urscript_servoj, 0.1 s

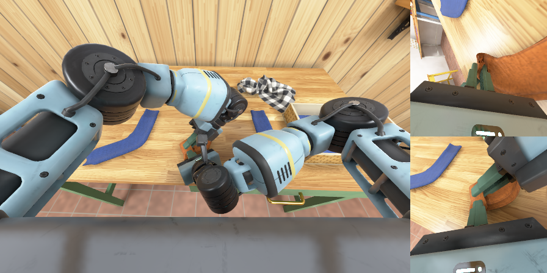R joints 110 14 -108 129 -164 85 98, 422 50 828, 70 37 -62, 46 -89 0, 0. L joints 128 -13 -128 63 -61 109 93, 456 60 829, -34 68 -65, 30 -57 -76, 8. Torso joints 355. Base. Head 0 55. Camera 204 0 1245, 57 0 -82, 0 -100 0
servoj([1.9171, 0.2437, -1.8856, 2.2492, -2.8549, 1.4830, 1.7045]) # right
rq_move(255) # right
servoj([2.2301, -0.2204, -2.2271, 1.1022, -1.0619, 1.9077, 1.6251]) # left
rq_move(236) # left
set_torso([0.355])
set_base([0.000, 0.000, 0.0000])
set_head([0.0013, 0.9601])

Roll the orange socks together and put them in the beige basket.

servoj([1.9158, 0.2433, -1.8868, 2.2476, -2.8553, 1.4819, 1.7047]) # right
servoj([2.2312, -0.2200, -2.2265, 1.1031, -1.0615, 1.9083, 1.6253]) # left
rq_move(224) # left
set_base([0.000, 0.000, 0.0001])
